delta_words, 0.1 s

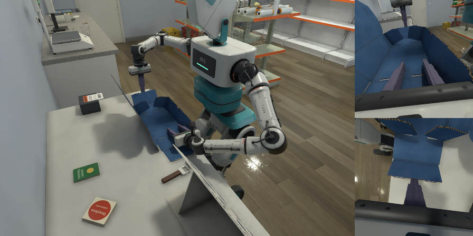R -233 665 1245, 4 99 -10, -89 -1 -45, 0. L -28 724 920, -44 28 85, 89 0 46, 54. Base. Camera 1522, -1 58 81, 100 1 0

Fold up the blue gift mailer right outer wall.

R down 1 near 2 tipnear 1 tipright 1 L right 2 down 16 near 3 tipnear 2 tipright 1 B500500500
